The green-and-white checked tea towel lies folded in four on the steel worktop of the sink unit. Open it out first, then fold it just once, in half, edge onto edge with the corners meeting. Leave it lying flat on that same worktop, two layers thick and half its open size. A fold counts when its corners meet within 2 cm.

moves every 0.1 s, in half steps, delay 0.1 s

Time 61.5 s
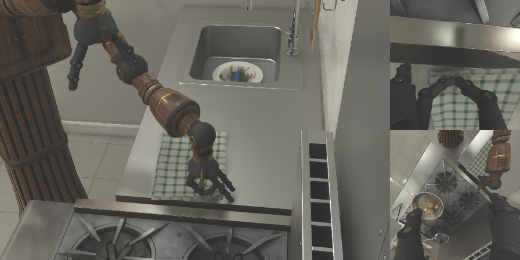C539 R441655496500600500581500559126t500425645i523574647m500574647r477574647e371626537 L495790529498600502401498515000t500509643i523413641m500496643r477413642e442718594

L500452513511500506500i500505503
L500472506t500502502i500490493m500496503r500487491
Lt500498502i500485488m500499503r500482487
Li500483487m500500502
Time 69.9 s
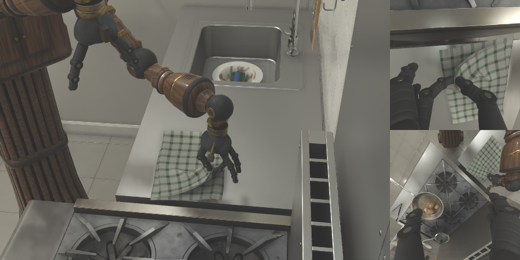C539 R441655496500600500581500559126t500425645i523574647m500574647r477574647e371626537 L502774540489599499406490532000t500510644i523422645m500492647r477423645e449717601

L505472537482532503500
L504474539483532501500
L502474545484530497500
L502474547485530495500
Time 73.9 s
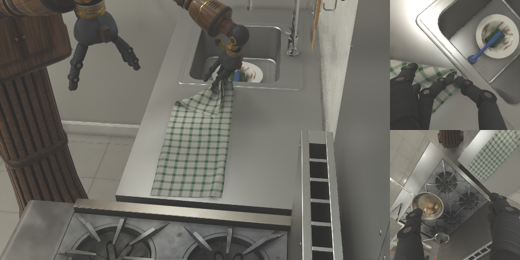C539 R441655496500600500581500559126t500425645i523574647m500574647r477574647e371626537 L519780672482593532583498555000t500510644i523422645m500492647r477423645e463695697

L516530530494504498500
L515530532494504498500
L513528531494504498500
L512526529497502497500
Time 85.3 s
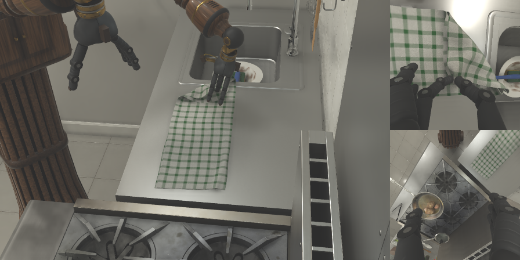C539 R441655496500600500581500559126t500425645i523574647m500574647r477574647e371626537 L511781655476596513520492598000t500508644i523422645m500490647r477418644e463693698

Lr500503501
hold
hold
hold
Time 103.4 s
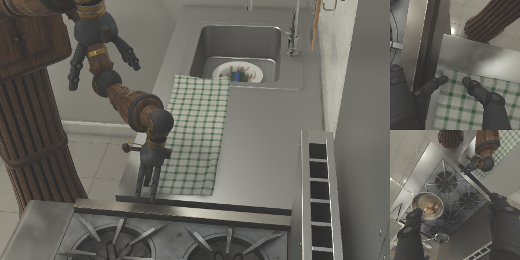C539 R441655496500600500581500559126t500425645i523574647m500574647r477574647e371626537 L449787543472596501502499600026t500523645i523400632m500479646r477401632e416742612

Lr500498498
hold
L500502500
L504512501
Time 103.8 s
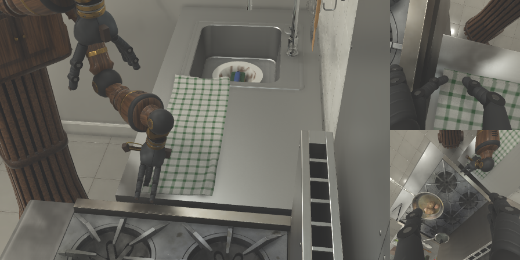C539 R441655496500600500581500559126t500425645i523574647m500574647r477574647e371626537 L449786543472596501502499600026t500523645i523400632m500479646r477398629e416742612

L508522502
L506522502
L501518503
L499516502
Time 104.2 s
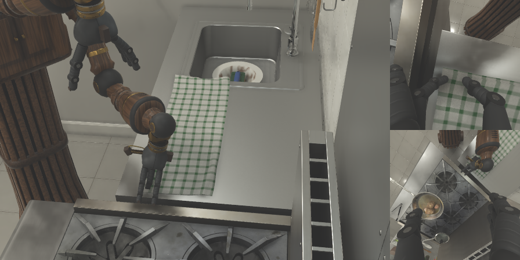C539 R441655496500600500581500559126t500425645i523574647m500574647r477574647e371626537 L450790543472596501502499600026t500523645i523400632m500479646r477398629e417742612

L500514500
L500510500
L499508502
Lt500499500
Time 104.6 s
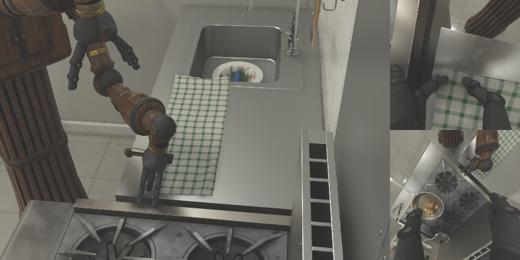C539 R441655497500600500581500559126t500425645i523574647m500574647r477574647e371626537 L451792543473596500502500600026t500523645i523400632m500479646r477396628e417742613

Lm500499500
Lt500497500i500497497m500503500
Lt500496500m500504500
hold
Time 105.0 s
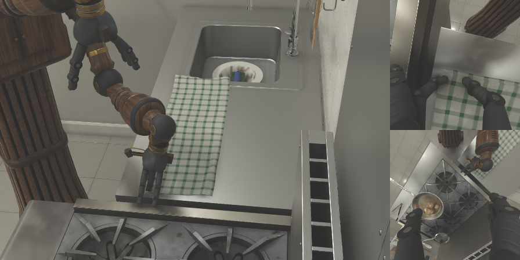C539 R441655496500600500581500559126t500425645i523574647m500574647r477574647e371626537 L451793543473596500502500600026t500523644i523400632m500479646r477396627e417742613

Lt500496500m500504500
Lt500496500m500504500
hold
Lt500496500m500504500
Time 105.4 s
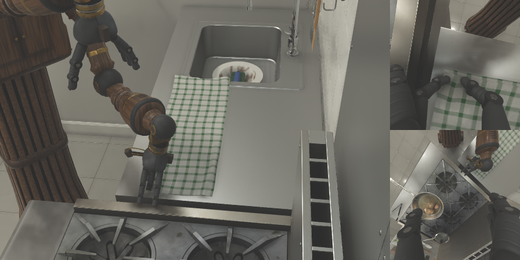C539 R441655497500600500581500559126t500425645i523574647m500574647r477574647e371626537 L451793543473596500502500600018t500519644i523401632m500484646r477396627e417742613

Lm500504501
Lt500496501
Lm500504500
Lt500496500m500505500
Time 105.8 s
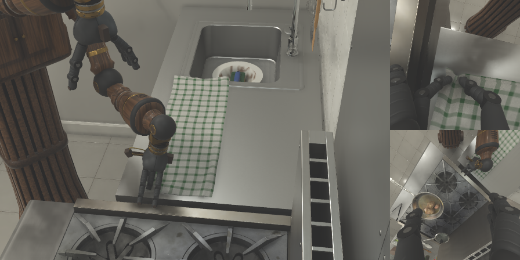C539 R441655497500600500581500559126t500425645i523574647m500574647r477574647e371626537 L451792543473596500502500600011t500516645i523401632m500488647r477396627e417742613

Lt500495500m500505500
Lt500495500m500505500
Lt500495500m500505500
Lt500497500m500506500
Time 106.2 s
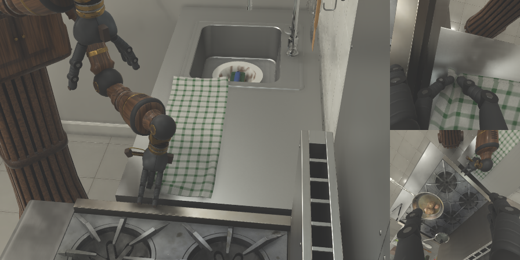C539 R441655497500600500581500559126t500425645i523574647m500574647r477574647e371626537 L451792543473596500502500600003t500513645i523401632m500492647r477396628e417742613

Lt500498499m500504498
Lt500493497i500498498m500510495r500504504
Lt500488495i500502501m500516492r500506505
Lt500487495i500505504m500518492
Lt500488495i500505504m500517492
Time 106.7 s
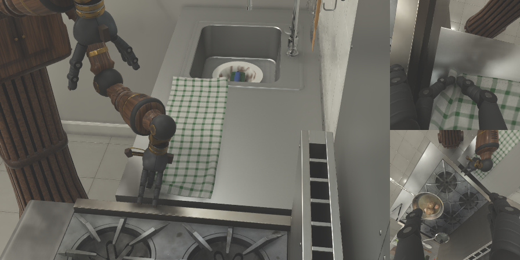C539 R441655497500600500581500559126t500425645i523574647m500574647r477574647e371626537 L451792543473596500502500600000t500511645i523403634m500494646r477396628e417742613

Li500504503r500506505
Li500503502
hold
L499506502500500500500
L499490502492498498500i500502501
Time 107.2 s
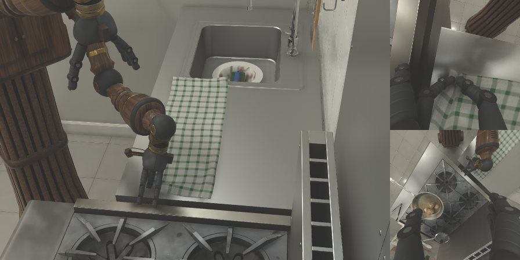C539 R441655496500600500581500559126t500425645i523574647m500574647r477574647e371626537 L451792543473596499502501600000t500511645i523410640m500494646r477397629e417742613

L501470504485498495500i500503502r500506505
L511448504480498489500t500490496i500503502m500514493r500506505
L519442506481498488500t500493497i500503502m500509496r500506505
L513462504488498492500t500494498i500500499m500508497r500507505
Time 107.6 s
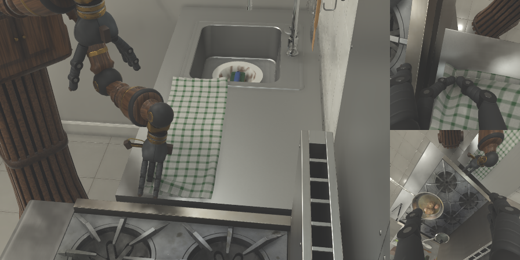C539 R441655496500600500581500559126t500425645i523574647m500574647r477574647e371626537 L453785543479597487501513599000t500511645i523413641m500494646r477404634e415745618

Li500498498r500507504
Li500498499r500506504
Li500502501r500506504
Li500502501r500505503
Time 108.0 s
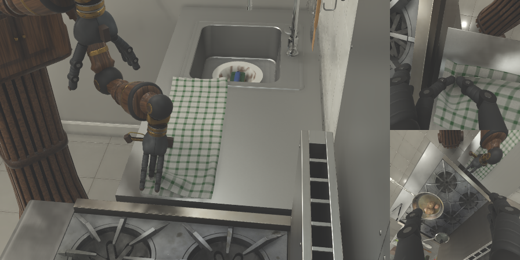C539 R441655496500600500581500559126t500425645i523574647m500574647r477574647e371626537 L454782544481597484500516599000t500511645i523411640m500493647r477412640e416745620

Li500499499r500503502
Li500500499r500501500
Li500501500r500501500
hold
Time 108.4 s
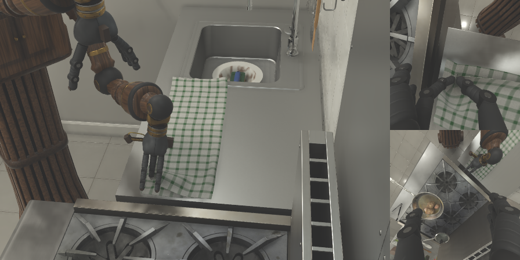C539 R441655496500600500581500559126t500425645i523574647m500574647r477574647e371626537 L454782544481597484500516599000t500511645i523414641m500493647r477415642e416745620

Li500501501
hold
Lr500499500
hold
hold
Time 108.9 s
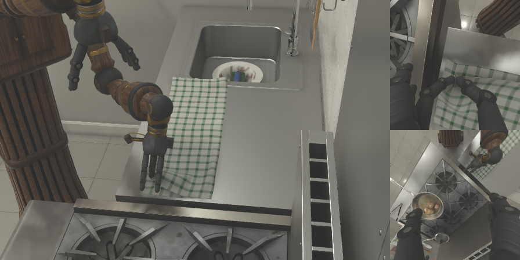C539 R441655496500600500581500559126t500425645i523574647m500574647r477574647e371626537 L454782544481597484500516599000t500511645i523415642m500493647r477415642e416745620

hold
hold
hold
hold
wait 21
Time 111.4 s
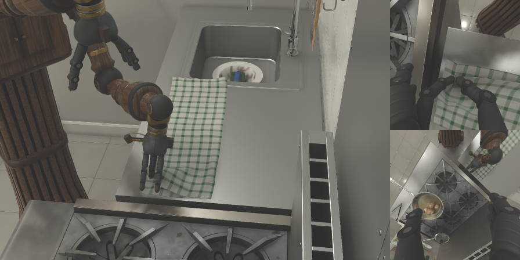C539 R441655496500600500581500559126t500425645i523574647m500574647r477574647e371626537 L454782544481597484500516599000t500510645i523415642m500493647r477415642e416745620

hold
hold
hold
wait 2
L530474493495508490500
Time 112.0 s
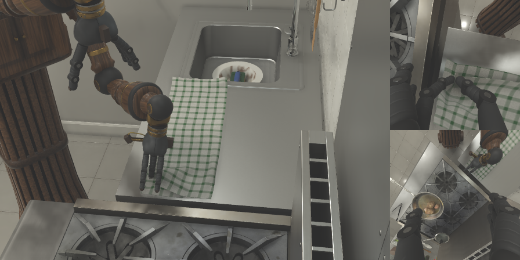C539 R441655496500600500581500559126t500425645i523574647m500574647r477574647e371626537 L454782544481597484500516599000t500510645i523415642m500493647r477415642e416745620

L561450486492514479500
L572442485493516477500
L572444485493516477500
L574448486495514475500
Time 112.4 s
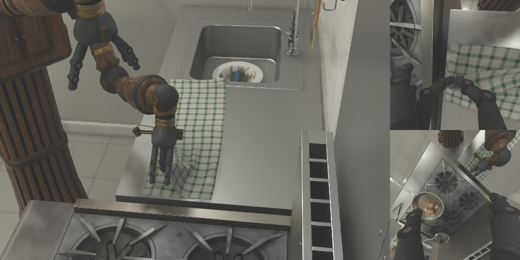C539 R441655496500600500581500559126t500425645i523574647m500574647r477574647e371626537 L467772541493598480513520597000t500510645i523415642m500493647r477415642e422743618

L574452486495514475500
L576456485497512476500
L580458486497512476500
L582462486497512476500
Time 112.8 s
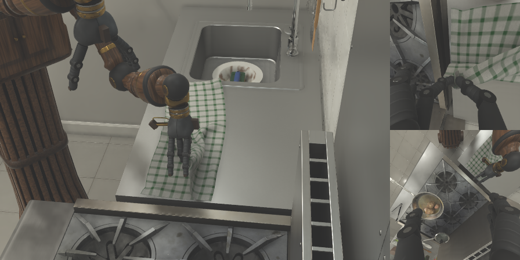C539 R441655496500600500581500559126t500425645i523574647m500574647r477574647e371626537 L484761537509597478526519594000t500510645i523415642m500493647r477415642e430738615

L583468489499510477500
L584478487499508477500i500501500m500510496r500501500
L586490486499508477500m500510495
L586508486500510479500t500493497i500502501m500512494r500502501
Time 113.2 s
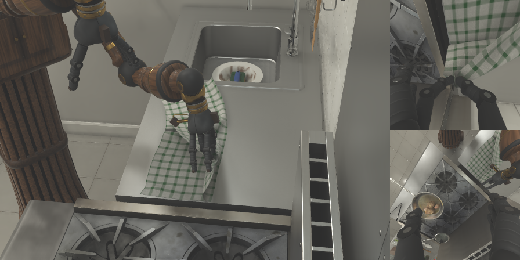C539 R441655496500600500581500559126t500425645i523574647m500574647r477574647e371626537 L503756534524594476537515592000t500510645i523416642m500493648r477416642e439732612

L584526487502510480500t500492497i500503502m500514494r500503502
L577544489502508482500t500491496i500504502m500515493r500504502
L571554489501508484500t500490496i500504502m500517492r500504502
L562556490502508486500t500489495m500518490
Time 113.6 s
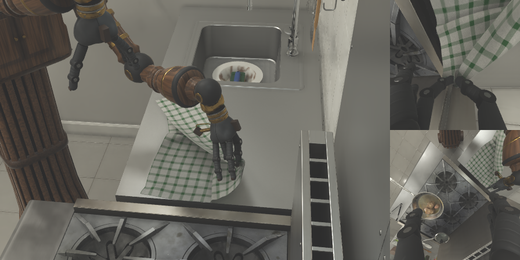C539 R441655496500600500581500559126t500425645i523574647m500574647r477574647e371626537 L522763531535591475545507589000t500510645i523419644m500493647r477419644e445726609

L553556492502508488500i500502501r500502501
L542548494503508490500m500518491
L531540495502506494500
L525538495501506496500r500501500
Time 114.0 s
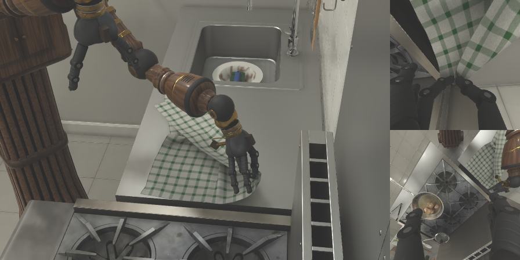C539 R441655496500600500581500559126t500425645i523574647m500574647r477574647e371626537 L533774530540588475550502586000t500509645i523421645m500493647r477421645e449721605

L524540497501506496500i500501500
L522540497500504494500
L522538497496504492500t500491496m500517492
L520538498494504492500t500490496m500519491
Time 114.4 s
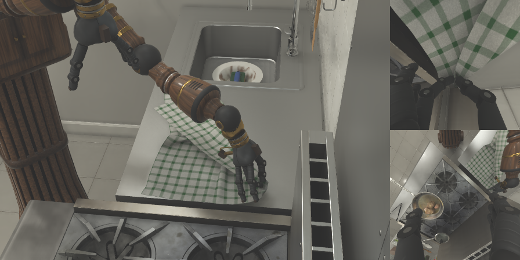C539 R441655496500600500581500559126t500425645i523574647m500574647r477574647e371626537 L539783529542587474554499584000t500509644i523423645m500493647r477422645e452714601

L519534500494504492500
L511522499496502494500
L504508499
Lt500492496m500515492
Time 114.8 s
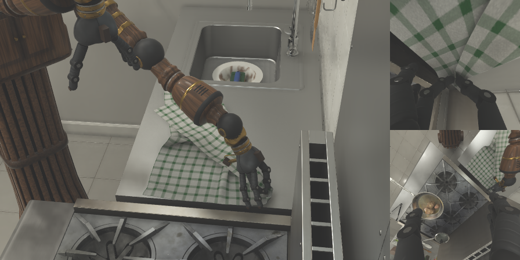C539 R441655496500600500581500559126t500425645i523574647m500574647r477574647e371626537 L542789528545584470555500583000t500510645i523423645m500493648r477422645e455707598

Lt500495498m500511495
Li500497499m500510496r500497499
Li500495498r500496498
Li500495498r500495498
Li500496498r500496498
hold
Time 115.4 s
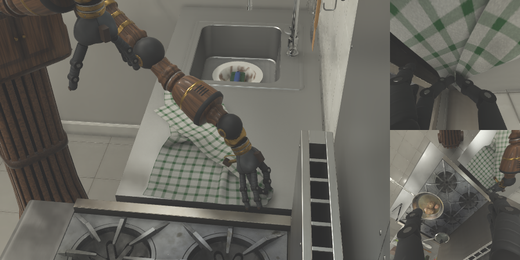C539 R441655496500600500581500559126t500425645i523574647m500574647r477574647e371626537 L542789528545584470555500583000t500511645i523418643m500493648r477418643e456705597

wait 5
Lr500499500
hold
hold
hold
Lm500510495r500500499
hold
hold
hold
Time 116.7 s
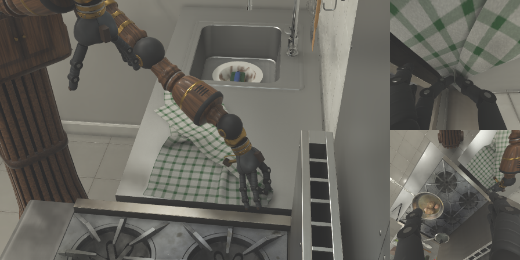C539 R441655496500600500581500559126t500425645i523574647m500574647r477574647e371626537 L542789528545584470555500583000t500510645i523416642m500493648r477416642e456705597

hold
Lr500500501
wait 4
Lr500500499
Lr500499499
Lr500500499
hold
Lt500495498i500498499m500509496r500499500
Lt500503499i500492495m500499498r500493496
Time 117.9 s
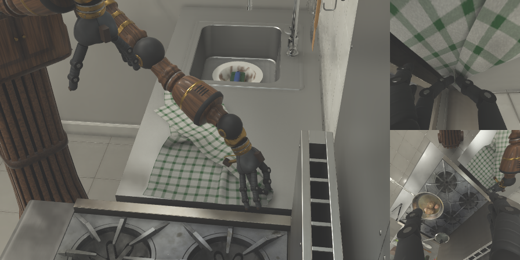C539 R441655496500600500581500559126t500425645i523574647m500574647r477574647e371626537 L542789528545584470555500583000t500510645i523416642m500493648r477416642e456705597

Lt500514500i500487491m500486499r500486491
Lt500519500i500487491m500479499r500485490
Lt500517500i500489492r500489491
Li500493495r500494495
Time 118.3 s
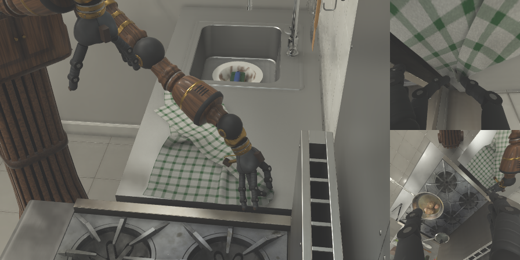C539 R441655496500600500581500559126t500425645i523574647m500574647r477574647e371626537 L542789528545584470555500583025t500522645i523404634m500479646r477401632e456705597

Li500495496
hold
Lr500496497
hold
L499494502r500498498
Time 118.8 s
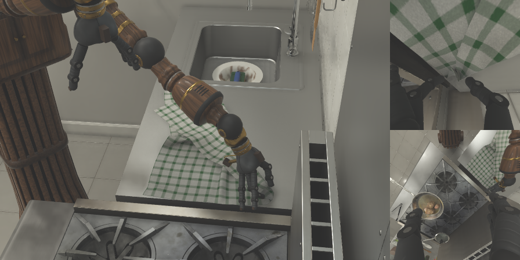C539 R441655496500600500581500559126t500425645i523574647m500574647r477574647e371626537 L542789528545584470555500583041t500530645i523398629m500472646r477399631e456705597

L497480503499498502500
L494468506499498504500
L492464506497496503500
L488464511497496503500
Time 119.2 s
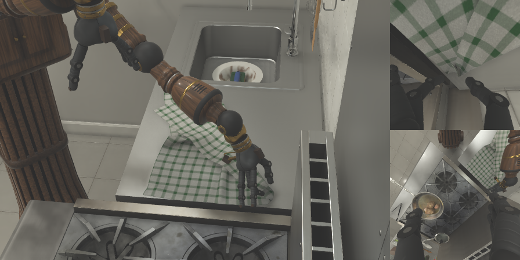C539 R441655496500600500581500559126t500425645i523574647m500574647r477574647e371626537 L541785529544584470555501584041t500530645i523398629m500471646r477397629e454713601

L481460519497498503500
L475456526497498503500
L464458533497500503500
L454462544
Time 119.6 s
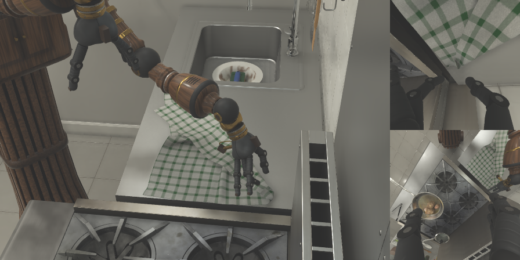C539 R441655496500600500581500559126t500425645i523574647m500574647r477574647e371626537 L537776533543585469552504585041t500530645i523398629m500471646r477397629e450723610

L447466554499500502500
L440470563499500502500
L436474570497500501500
L436480576
